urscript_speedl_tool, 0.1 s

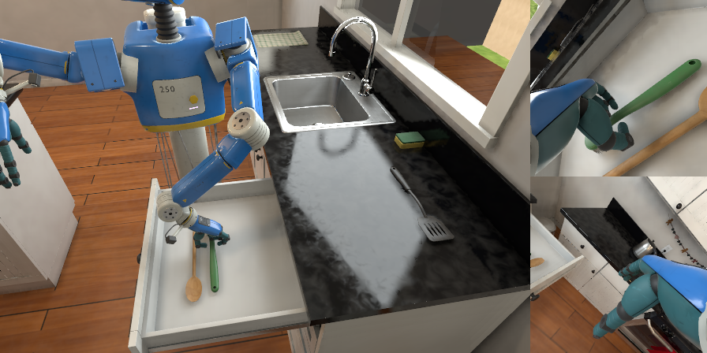R -547 464 568, 0 100 0, 26 0 -96, 96, tips 15 -12 123, 21 106 124, 4 106 125. L -176 893 664, 0 100 0, -99 0 -17, 19, tips 17 -24 106, 17 -70 107, 6 -44 68. Base. Camera 1681, 0 66 75, 100 0 0

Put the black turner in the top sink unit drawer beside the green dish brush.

speedl(in_tool([0.000, 0.000, 0.000, 0.00, 0.00, 0.00]), a=5) # right
rq_move(0) # right
set_thumb([0.000, 0.000, 0.000]) # right
set_index([0.000, 0.000, 0.000]) # right
set_middle([0.000, 0.000, 0.000]) # right
speedl(in_tool([0.003, -0.002, -0.041, 0.00, 0.00, 0.00]), a=5) # left
rq_move(208) # left
set_thumb([0.000, 0.000, 0.000]) # left
set_index([0.000, 0.000, 0.000]) # left
set_middle([0.000, 0.007, 0.012]) # left
set_base([0.000, 0.000, 0.00])
